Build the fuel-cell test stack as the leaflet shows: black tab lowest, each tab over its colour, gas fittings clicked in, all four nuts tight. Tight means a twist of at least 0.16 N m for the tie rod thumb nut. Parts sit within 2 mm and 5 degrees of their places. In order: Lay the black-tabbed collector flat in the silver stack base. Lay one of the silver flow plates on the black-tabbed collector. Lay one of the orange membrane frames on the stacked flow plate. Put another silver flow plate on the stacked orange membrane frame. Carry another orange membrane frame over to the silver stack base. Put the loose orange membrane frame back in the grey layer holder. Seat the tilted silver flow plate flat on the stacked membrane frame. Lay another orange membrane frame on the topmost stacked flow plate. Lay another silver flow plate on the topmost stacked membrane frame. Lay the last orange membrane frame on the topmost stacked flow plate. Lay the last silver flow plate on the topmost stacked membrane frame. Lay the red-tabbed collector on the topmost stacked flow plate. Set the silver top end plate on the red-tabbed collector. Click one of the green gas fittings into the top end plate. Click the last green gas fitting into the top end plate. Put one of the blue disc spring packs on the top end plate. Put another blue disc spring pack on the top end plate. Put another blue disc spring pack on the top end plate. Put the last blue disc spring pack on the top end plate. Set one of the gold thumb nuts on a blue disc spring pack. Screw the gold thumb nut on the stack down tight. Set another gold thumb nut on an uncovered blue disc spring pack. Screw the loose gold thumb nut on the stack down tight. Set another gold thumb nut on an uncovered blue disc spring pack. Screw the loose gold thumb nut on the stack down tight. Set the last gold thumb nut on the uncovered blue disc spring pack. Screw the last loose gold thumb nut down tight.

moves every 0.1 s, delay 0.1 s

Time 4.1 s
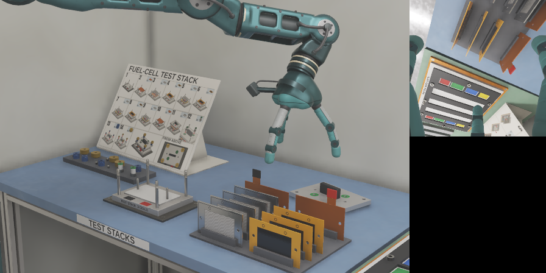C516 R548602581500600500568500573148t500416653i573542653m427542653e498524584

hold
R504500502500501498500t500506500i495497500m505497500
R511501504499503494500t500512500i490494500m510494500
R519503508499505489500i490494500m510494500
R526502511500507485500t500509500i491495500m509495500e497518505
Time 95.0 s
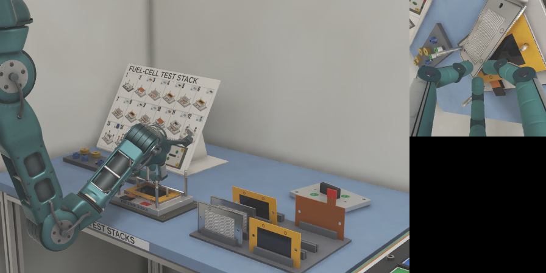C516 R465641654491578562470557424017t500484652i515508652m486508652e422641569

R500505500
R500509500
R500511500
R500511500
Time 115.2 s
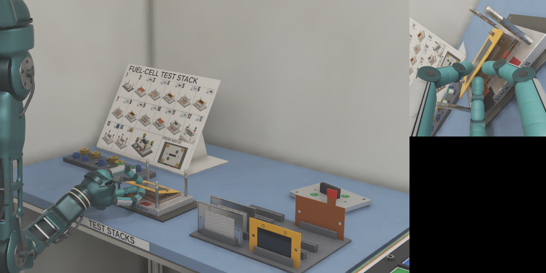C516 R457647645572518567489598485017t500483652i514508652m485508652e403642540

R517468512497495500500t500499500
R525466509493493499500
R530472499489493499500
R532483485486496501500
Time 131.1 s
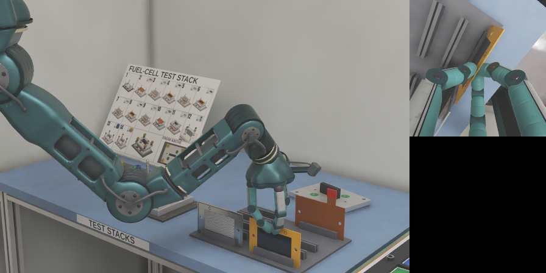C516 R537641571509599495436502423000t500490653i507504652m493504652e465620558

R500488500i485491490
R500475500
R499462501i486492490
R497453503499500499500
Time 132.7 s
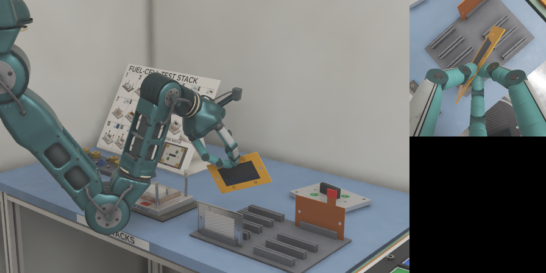C516 R514614597555582514473534410000t500491653i506504652m494504652e449631566

R478504523514496490500
R479505523515497491500
R480505522516498493500
R480504522517499494500
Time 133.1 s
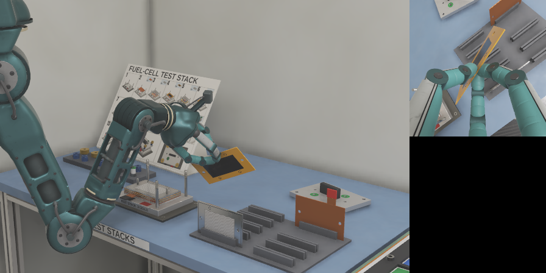C516 R504615608565568534485555418000t500491653i506504652m494504652e429640563

R481504522518499494500
R480504523518499495500
R479505523517500496500
R477505525518500497500
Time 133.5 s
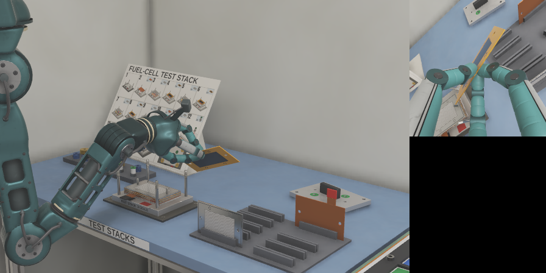C516 R494617620569550552492577437000t500491653i506504652m494504652e405644556

R475505528518499498500
R474505531518498498500
R471505534518498498500
R469505537517497499500
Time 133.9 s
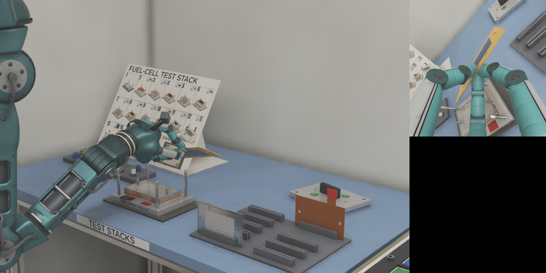C516 R484618631569535563494590457000t500491653i506503652m494503652e397643549

R468506538514496500500
R469509536512497502500
R471519528509500503500
R475530518506503504500
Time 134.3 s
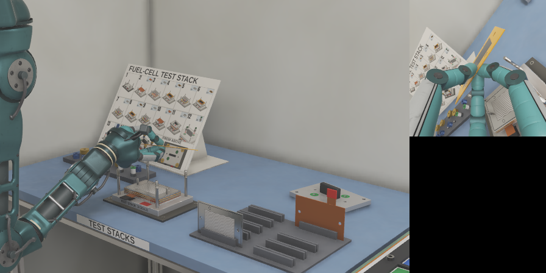C516 R468623648566520572494598479000t500491653i506503652m494503652e401643545

R482538505504505504500
R489541495502506504500
R493535493
R496525495
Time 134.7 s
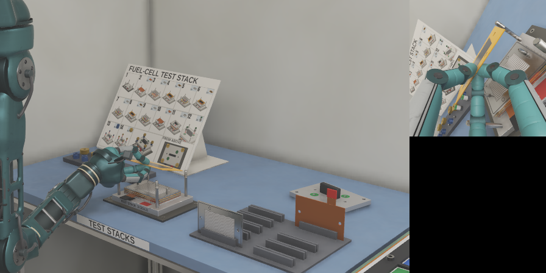C516 R461637650570520569487598484000t500491653i506503652m494503652e403643543

R498513497
hold
hold
hold
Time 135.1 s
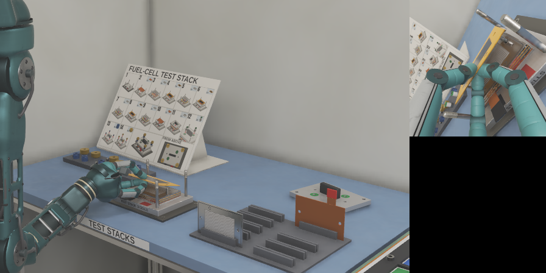C516 R460644648570520568487598484000t500491653i506503652m494503652e403642542

R501504499502500498500
R501507499504499496500
R500509500502498498500
R500508501499499500500
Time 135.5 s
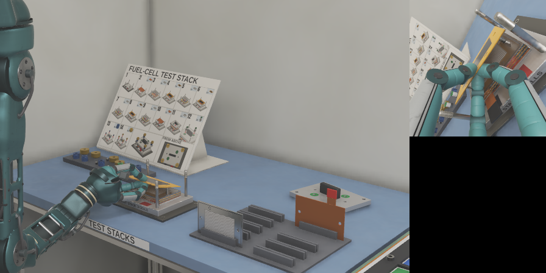C516 R460646648570516569490599487000t500491653i506503652m494503652e403642543

R500505500498500501500
R500501500
hold
hold
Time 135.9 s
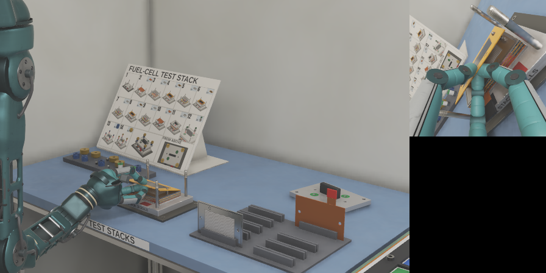C516 R460648648570518569489598486000t500491653i506503652m494503652e402642543

Rt500513493i487493491m514492491
Rt500506496i495497496m506497496
Rt500498499i503502500m497502500
Rt500495500i506504501m494504501
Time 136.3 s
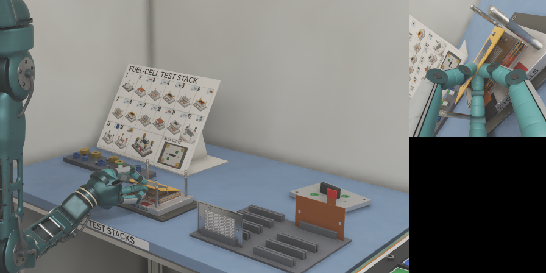C516 R460648648570518569489598486000t500490653i507504652m494504652e402642543

Rm493504501
Rt500497500m494504501
Rt500499500
Rm496502501
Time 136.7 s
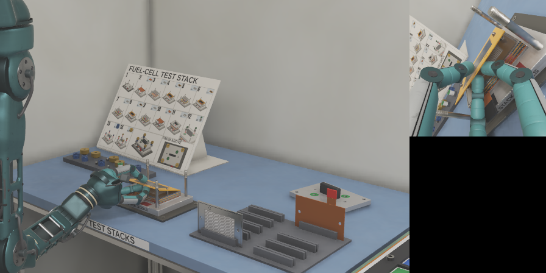C516 R460648648570518569489598486011t500485653i512507653m489507652e402642543

R498501498
R495501495m496502502
R493499492t500497500i503502500m493504502
R493496491m493504501
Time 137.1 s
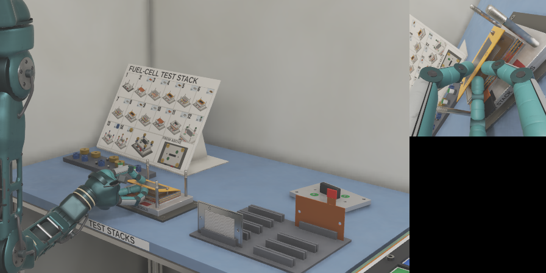C516 R458648646570518569489598485015t500485653i513507653m485509653e402642540

R497489497500499500500t500497500m498501500
R505479506500498500500m501499499
R515471511498496501500
R523467510494494501500
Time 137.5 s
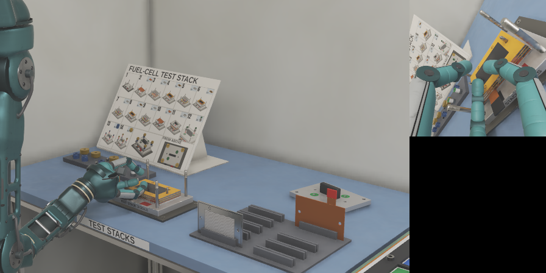C516 R460640648567519572489598484021t500482653i515509653m483510653e401642540

R527472499491494502500m501499500
R529482483488496503500
R524488477487497503500
R517494479488498504500
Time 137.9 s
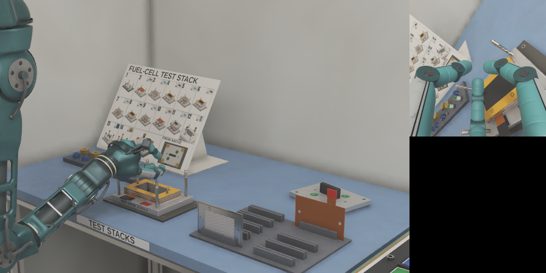C516 R471631644562532572488594469020t500482653i515509653m484509653e398642543

R514499482489499505500
R514500482489500505500
R516498480487499505500
R518498478484499507500
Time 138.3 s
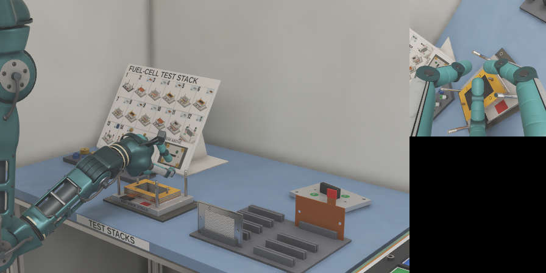C516 R478630635557550565482585450020t500482653i515509653m484509653e397643548

R518498478482499508500
R517499479482499508500
R516499481483499508500
R515499482483499509500
